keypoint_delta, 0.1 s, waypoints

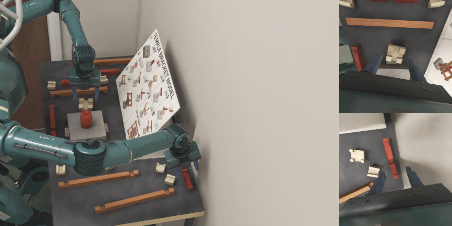R 204 1293 945, 30 95 8, 92 -31 25, 56. L -179 1292 1258, 0 100 0, 100 0 5, 70. Base. Camera 2200, 8 73 68, 99 -11 0

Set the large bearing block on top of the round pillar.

R500500499495501499503498503 L500518500 B501500500
